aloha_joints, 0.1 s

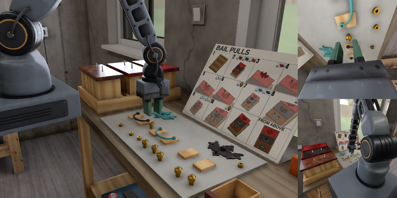R joints 27 36 121 1 23 -111, 397 -172 73, 0 1 -100, -99 13 0, 28. Torso joints 581. Base. Camera -81 -795 376, 56 76 -32, 80 -60 0
[0.475, 0.631, 2.109, 0.018, 0.404, -1.931, 0.30, 0.581, 0.000, 0.000, 0.000]

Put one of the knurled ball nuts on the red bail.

[0.473, 0.658, 2.108, -0.006, 0.377, -1.915, 0.30, 0.581, 0.000, 0.000, 0.000]
